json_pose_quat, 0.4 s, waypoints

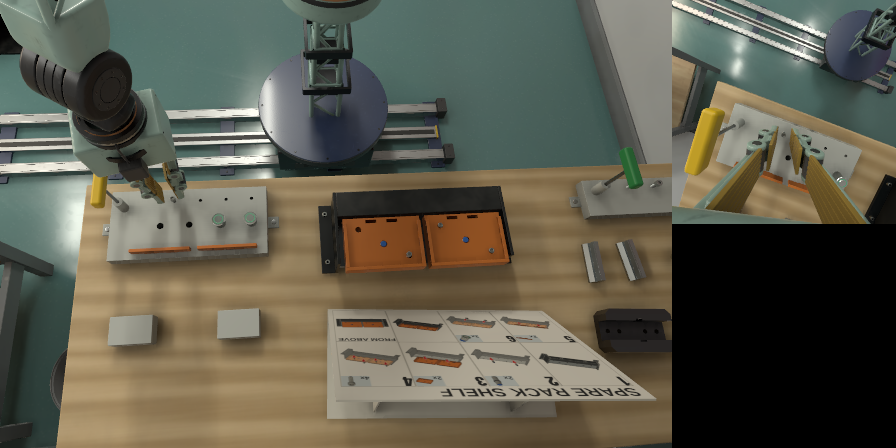R 626 -355 77, 0 0 -100, -22 98 0, 25. Base. Camera 977 -108 871, -32 8 -94, 7 100 6
{"arm": {"position": [0.626, -0.355, 0.077], "rotation": [0.000, 0.111, -0.994, -0.002], "gripper": 0.025}, "base": [0.000, 0.000, 0.000]}

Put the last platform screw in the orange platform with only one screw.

{"arm": {"position": [0.626, -0.355, 0.073], "gripper": 0.022}}
